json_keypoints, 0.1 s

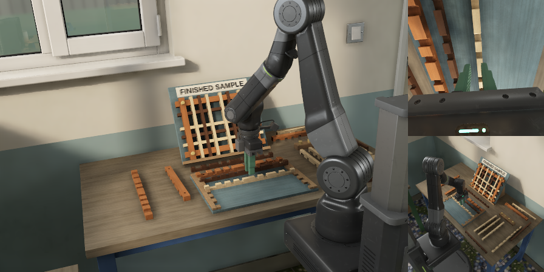R 392 138 853, 0 0 -100, -100 0 0, 18. Base. Camera -788 621 1481, 90 -25 -36, -29 -95 -6
{"arm": {"points": [392.0, 137.6, 973.3, 411.5, 137.7, 853.3, 373.3, 137.7, 853.2]}, "base": [0.0, 0.0, 0.000]}

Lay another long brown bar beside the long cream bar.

{"arm": {"points": [428.2, 137.4, 994.7, 452.7, 137.4, 874.8, 404.4, 137.4, 874.7]}, "base": [-0.1, 0.0, 0.000]}
